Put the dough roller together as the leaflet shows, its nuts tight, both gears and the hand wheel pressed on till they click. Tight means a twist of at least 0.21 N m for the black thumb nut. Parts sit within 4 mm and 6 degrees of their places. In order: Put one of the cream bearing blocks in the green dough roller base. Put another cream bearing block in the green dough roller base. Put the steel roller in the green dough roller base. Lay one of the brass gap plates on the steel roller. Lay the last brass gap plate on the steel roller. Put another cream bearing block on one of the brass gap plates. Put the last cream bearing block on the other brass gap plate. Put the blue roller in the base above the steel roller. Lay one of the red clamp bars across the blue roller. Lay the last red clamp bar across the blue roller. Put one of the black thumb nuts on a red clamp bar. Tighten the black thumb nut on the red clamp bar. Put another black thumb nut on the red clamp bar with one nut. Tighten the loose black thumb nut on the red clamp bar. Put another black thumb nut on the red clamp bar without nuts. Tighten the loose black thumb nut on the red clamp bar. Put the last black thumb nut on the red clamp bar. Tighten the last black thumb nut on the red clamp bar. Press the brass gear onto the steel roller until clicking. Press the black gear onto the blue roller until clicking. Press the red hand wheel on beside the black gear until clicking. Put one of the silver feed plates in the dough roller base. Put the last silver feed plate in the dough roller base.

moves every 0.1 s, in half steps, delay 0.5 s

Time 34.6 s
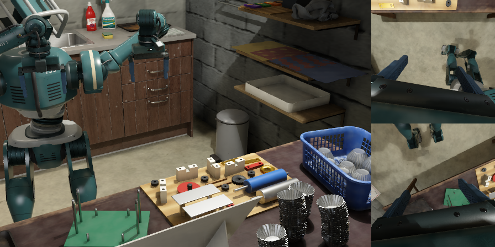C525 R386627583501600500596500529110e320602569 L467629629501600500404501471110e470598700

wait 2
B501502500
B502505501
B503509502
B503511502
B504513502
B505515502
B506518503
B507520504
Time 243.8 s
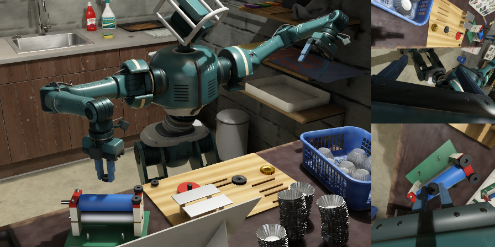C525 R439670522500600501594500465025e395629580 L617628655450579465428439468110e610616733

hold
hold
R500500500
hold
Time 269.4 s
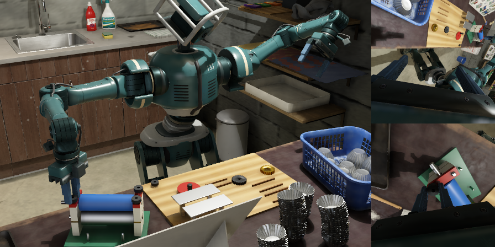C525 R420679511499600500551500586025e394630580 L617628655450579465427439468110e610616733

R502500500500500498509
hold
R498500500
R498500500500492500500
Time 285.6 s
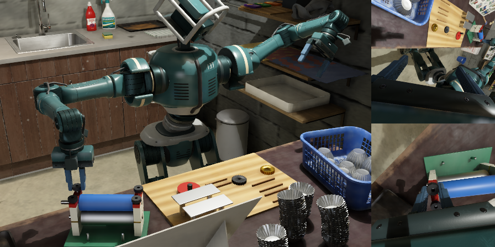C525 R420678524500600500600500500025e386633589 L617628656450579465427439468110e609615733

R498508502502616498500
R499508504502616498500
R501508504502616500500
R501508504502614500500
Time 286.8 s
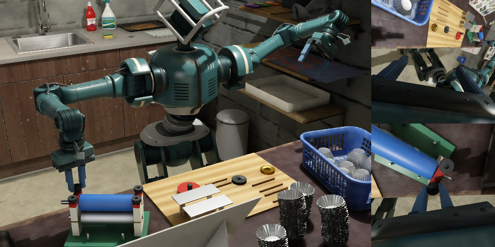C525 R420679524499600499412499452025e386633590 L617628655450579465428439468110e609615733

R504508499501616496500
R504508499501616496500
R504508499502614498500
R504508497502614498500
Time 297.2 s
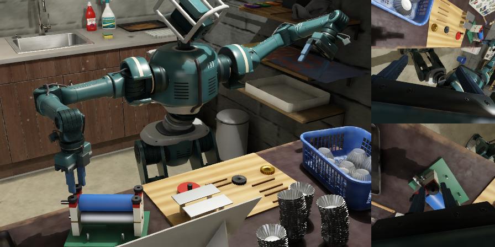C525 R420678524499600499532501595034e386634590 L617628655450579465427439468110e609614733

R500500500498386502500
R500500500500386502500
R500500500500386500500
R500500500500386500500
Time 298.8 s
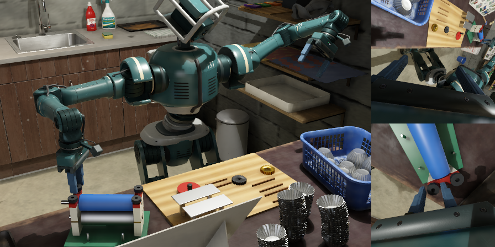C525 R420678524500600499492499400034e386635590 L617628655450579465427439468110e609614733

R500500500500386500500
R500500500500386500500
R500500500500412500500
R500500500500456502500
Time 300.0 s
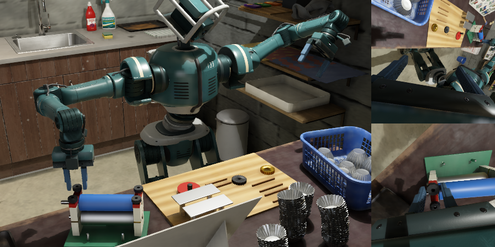C525 R420678524499600499599501512034e386634590 L617628655450579465427439468110e610615733

R500500500500570500500
R500500500500602500500
R500500500500612498500
R500500500500612498500
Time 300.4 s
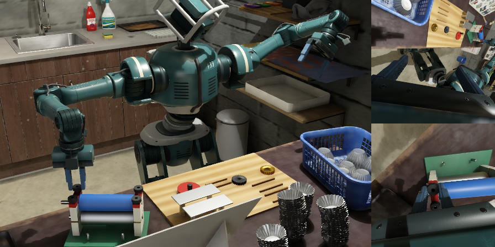C525 R420678524499600499599501512025e386634590 L617628655450579465427439468110e610615733

R500500500500614498500
R500500500500616498500
R500500500500614498500
R500500500500614498500
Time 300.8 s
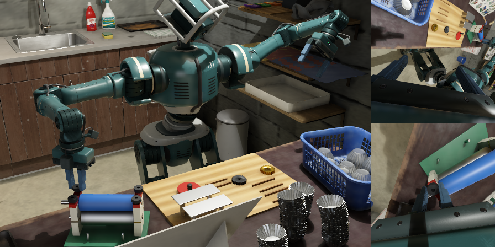C525 R420678524499600499586500449025e386634590 L617628655450579465427439468110e610615733

R500500500500614500500
R500500500500614500500
R500500500500614498500
R500500500500614498500
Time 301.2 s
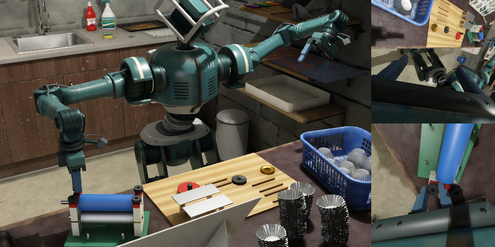C525 R420678524499600499529500404025e386634590 L617628655450579465428439467110e610615733

R500500500500614500500
R500500500500614500500
R500500500500614498500e498492502 Le498500500
R500500502500612498500
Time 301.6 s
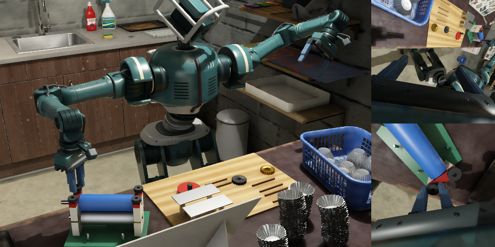C525 R420678524499600499439499421025e386635589 L617628655450579465428439468110e610615733

R500500502500614498500
R500500502500616498500
R500500500500614498500
R500500500500614498500
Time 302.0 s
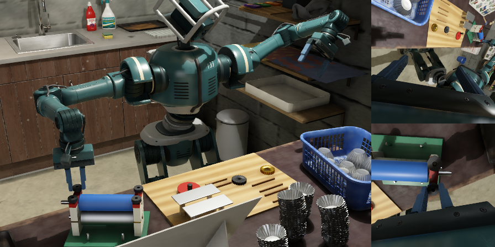C525 R420678524499600499400499493025e386634590 L617628655450579465427439468110e610614733

R500500500500612498500
R500500500500614498500
R500500500500614498500
R500500500500614498500
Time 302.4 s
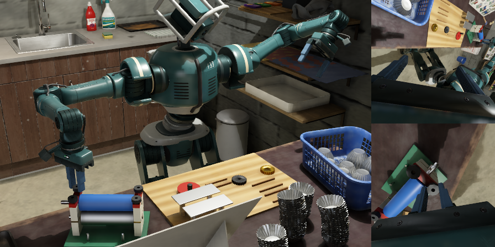C525 R420678524499600499422499562025e386634590 L617628655450579465427439467110e609614733

R500500500500614498500
R500500500500588498500
R500500500500544498500
hold
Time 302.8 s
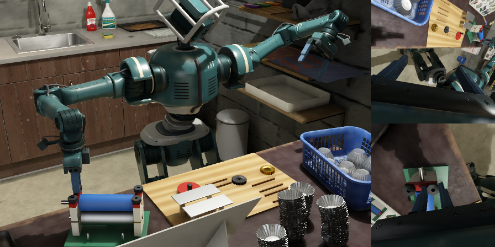C525 R420678524499600500494500600025e386634589 L617628655450579465427439468110e610614733

R500500500500502500500
hold
hold
R500500500500500500515
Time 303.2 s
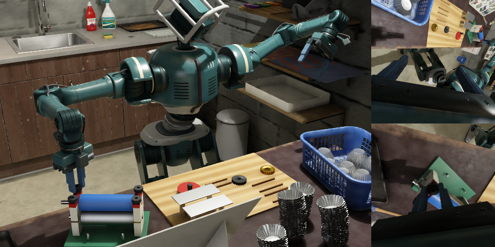C525 R420678524499600500561501579025e386635590 L617628655450579465428439468110e610614733

R500500500500500500509
hold
hold
R500500500500474500500
R500500500500430500500
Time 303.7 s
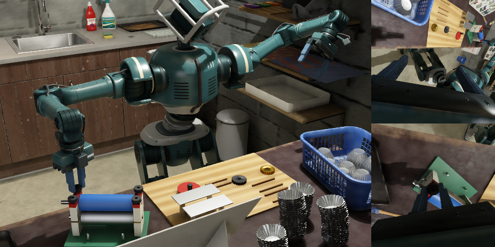C525 R420678524499600500562501579025e386635590 L617628655450579465427439468110e609614733

R500500500500398500500
R500500500500388500500
R500500500500386500500
R500500500498386500500
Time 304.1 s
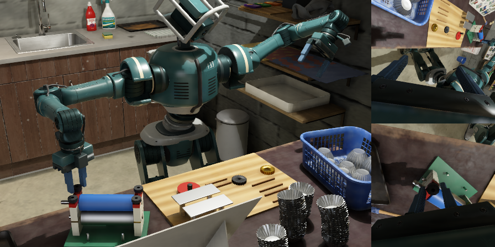C525 R420678524499600500560501580034e386635590 L617628655450579465427439468110e609614733

R500500500498386500500
R500500500500386500500
R500500500500384502500
R500500500500386500500e500492500 Le500502500
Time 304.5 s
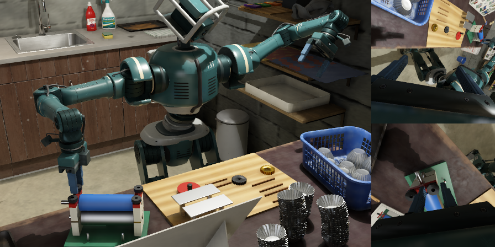C525 R420678524499600500501500600034e386635590 L617628655450579465427439468110e609614733

R500500500500388500500
R500498500498388500500
R500502500498386500500
R500500500500386500500
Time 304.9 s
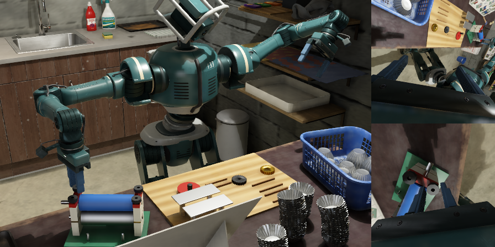C525 R420678524500600499426500567034e386635590 L617628655450579465427439468110e609614733

R500500500500386500500
R500500500500386500500
R500500500500386500500
R500500500500386500500
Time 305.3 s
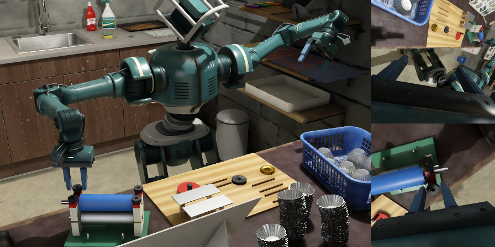C525 R420678524499600499401499489034e386634590 L617628655450579465428439468110e610615733

R500500500498386500500
R500500500498386500500
R500500500500386502500
R500500500500386502500
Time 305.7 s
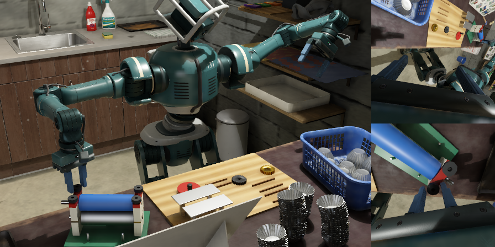C525 R420678524500600500451499413034e386634590 L617628655450579465427439468110e610615733

R500500500500388500500
R500500500500386500500
R500500500500386500500
R500500500500386500500
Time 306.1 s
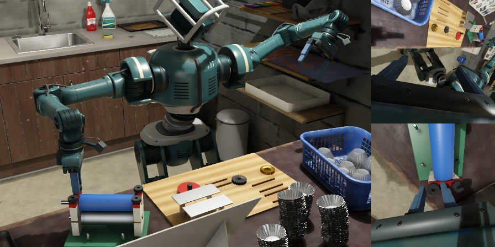C525 R420678524500600499522499403034e386634590 L617628655450579465427439468110e610615733

R500500500500412500500
R500500500500456500500
hold
hold
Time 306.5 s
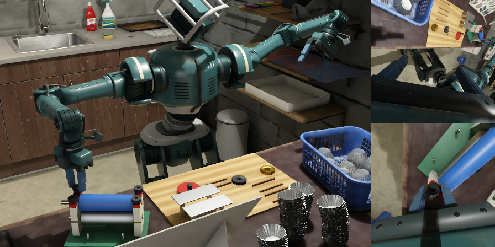C525 R420678524499600499588500453034e386635590 L617628655450579465427439468110e610615733

R500500500500502500466
hold
hold
hold
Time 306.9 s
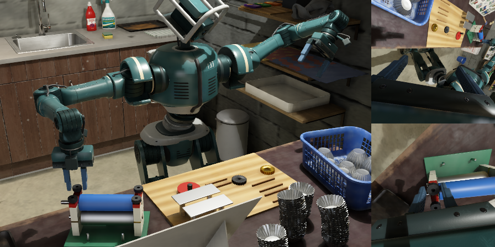C525 R420678524500600500599500513034e386635590 L617628655450579465427439468110e610615733

R500500500500508500500
R500500500500546500500
R500500500500588500500
R500500500500610500500
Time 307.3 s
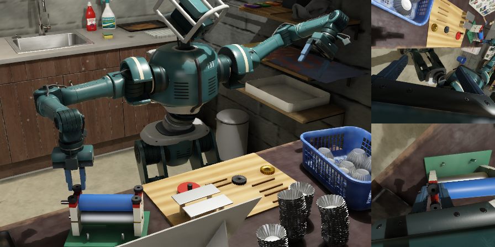C525 R420678524500600500599500512025e386635590 L617628655450579465427439468110e610615733

R500500500500614500500
R500500500500612500500
R500500500500614500500
R500500500500616500500
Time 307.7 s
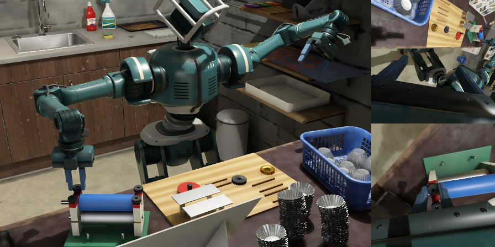C525 R420678524500600500600500498025e386635590 L617628655450579465427439468110e610615733

R500500500500616500500
R500500500500614498500
R500500500500614498500
R500500500500614498500
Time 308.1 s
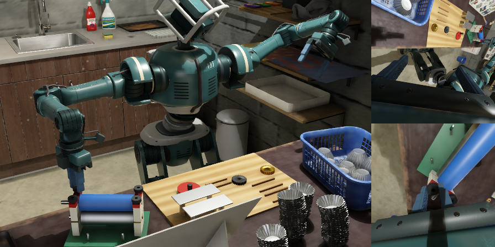C525 R420678524499600499559500419025e386635590 L617628655450579465427439468110e610615733

R500500500500612498500
R500500500500614498500
R500500500500614498500
R500500500500614498500
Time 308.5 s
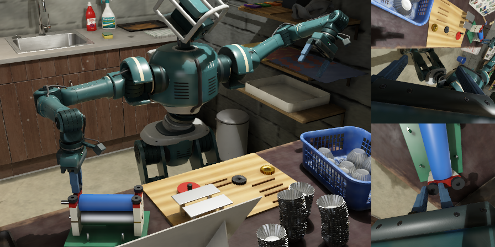C525 R420678524499600499477499403025e386635590 L617628655450579465428439468110e610615733

R500500500500614498500
R500500500500616498500
R500500500500614498500
R500500500500612498500
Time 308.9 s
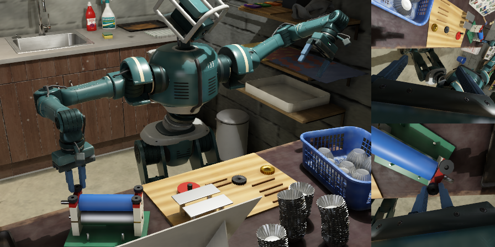C525 R420678524499600499418498443025e386635589 L617628655450579465428439468110e610615733

R500500500500614498500
R500500500500614498500e496494501
R500500500500614498500
R500500500500614498500
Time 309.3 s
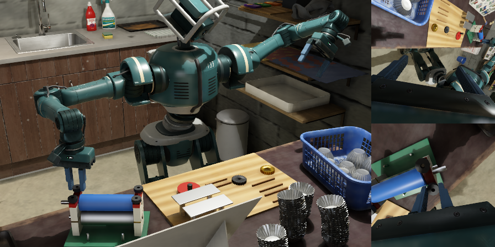C525 R420678524498600499406499534025e386636589 L617628655450579465427439468110e610615733

R500500500500614498500
R500500500498616498500
R500500500498608498500
R500500500500568500500
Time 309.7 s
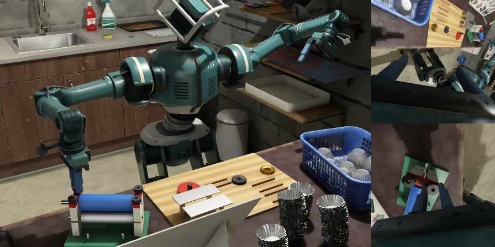C525 R420678524498600500453500588025e386635589 L617628655450579465428439468110e610614733

hold
R500500500500504500500
hold
hold
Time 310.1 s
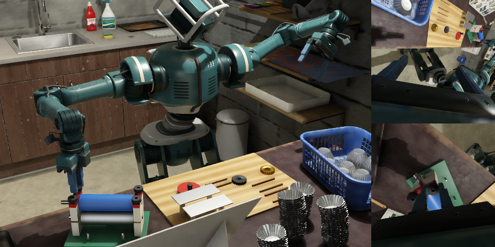C525 R420678524499600500535501593025e386635589 L617628655450579465427439468110e609614733

R500500500500500500514
R500500500500500500509
hold
hold
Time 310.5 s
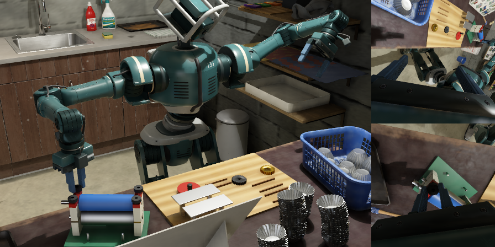C525 R420678524499600499562501579025e386635589 L617628655450579465427439468110e609614733

R500500500500492500500
R500500500500452500500
R500500500500410500500
R500500500500390500500
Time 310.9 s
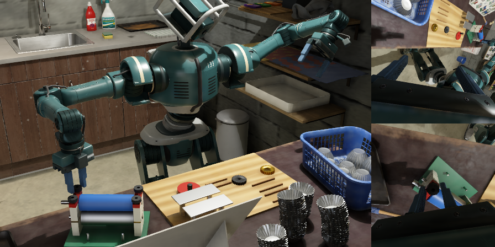C525 R420678524499600499562501578034e386635589 L617628655450579465427439468110e609614733

R500500500498386500500
R500500500498384500500
R500500500500386502500
R500500500500388502500
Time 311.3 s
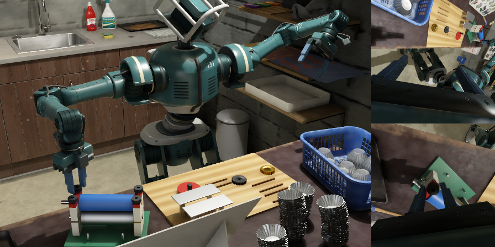C525 R420678524499600499542501591034e386635590 L617628655450579465427439468110e609614733

R500500500500386500500
R500500500500384500500
R500500500500388500500
R500500500500386500500
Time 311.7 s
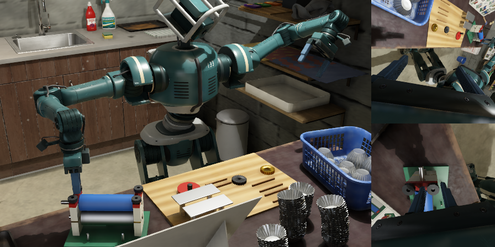C525 R420678524499600499469501595034e386635590 L617628655450579465427439468110e609614733

R500500500498386500500
R500500500498386500500
R500500500500386502500
R500500500500388502500
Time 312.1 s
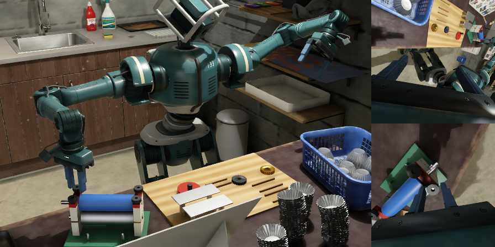C525 R420678524499600499409499541034e386636589 L617628655450579465427439468110e609614733

R500500500500386500500
R500500500500386500500
R500500500500386500500
R500500500500386500500
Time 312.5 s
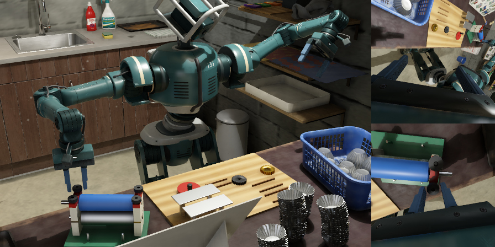C525 R420678524499600499414499449034e386636590 L617628655450579465427439468110e609614733

R500500500500386500500
R500500500500386500500
R500500500500386502500
R500500500500386502500e498494500
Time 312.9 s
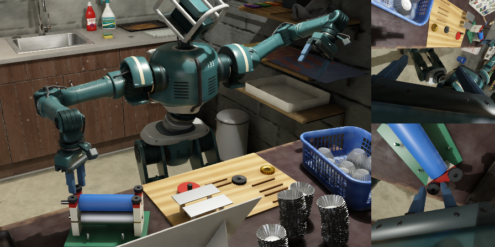C525 R420678524499600499470499405034e386636590 L617628655450579465427439468110e609614733

R500500500500386500500
R500500498500386500500
R500502500500394500500
R500500500500434500500
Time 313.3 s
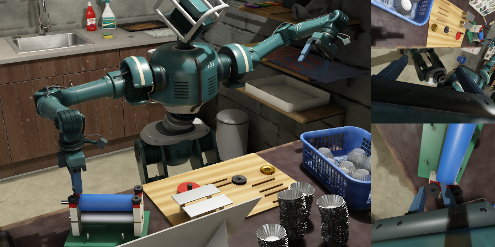C525 R420678524499600499561500421034e386636589 L617628655450579465427439468110e609614733

R500500500500476500500
R500500500
hold
R500500500500500500466
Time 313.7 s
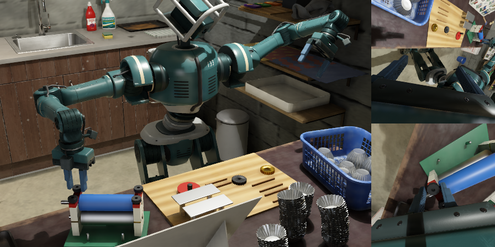C525 R420678524499600499598501482034e386635590 L617628655450579465428439468110e609614734

hold
hold
hold
R500500500500508500500
R500500500500548500500
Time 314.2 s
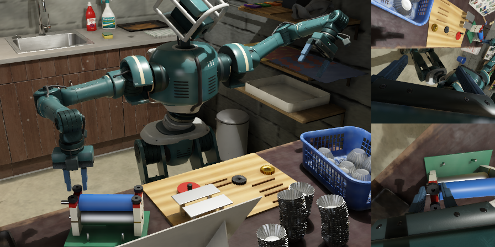C525 R420678524499600499599501512034e386635589 L617628655450579465427439468110e609614734

R500498500500592500500
R500498500500614500500
R500498500500616500500
R500498500500618500500
